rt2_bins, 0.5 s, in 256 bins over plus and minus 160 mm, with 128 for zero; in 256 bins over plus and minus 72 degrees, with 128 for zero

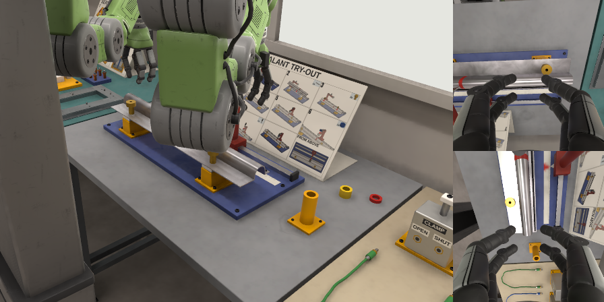R 467 95 272, 0 1 -100, 100 1 0, 40, tips 18 -28 147, 18 27 147, -18 28 146, -18 -28 147. L 392 496 230, -1 0 -100, 1 100 0, 40, tips 18 28 146, 18 -28 146, -18 -28 147, -18 28 146. Base. Camera -244 -629 693, 58 65 -49, 76 -65 5

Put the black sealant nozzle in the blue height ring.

0 133 81 124 128 128 128 174 128 128 128 128 128 128 128 128 128 128 128 128 128 128 128 128 128 128 174 128 128 128 128 128 128 128 128 128 128 128 128 128 128 128
